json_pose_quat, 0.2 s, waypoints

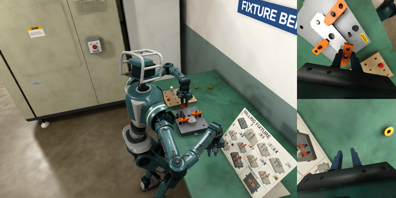R 270 -429 66, -1 0 -100, -95 32 1, 27. L 331 9 125, 0 2 -100, -43 90 1, 26. Base. Camera -285 -1101 1085, 24 78 -57, 93 -36 -11
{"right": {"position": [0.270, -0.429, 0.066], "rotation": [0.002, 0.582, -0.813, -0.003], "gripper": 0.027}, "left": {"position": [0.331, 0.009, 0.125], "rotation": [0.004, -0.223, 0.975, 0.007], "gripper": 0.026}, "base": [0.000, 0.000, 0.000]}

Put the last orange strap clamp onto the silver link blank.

{"right": {"position": [0.271, -0.429, 0.066], "rotation": [0.002, 0.582, -0.813, -0.002]}, "left": {"position": [0.302, 0.000, 0.126], "rotation": [0.002, -0.033, 0.999, 0.003], "gripper": 0.001}}
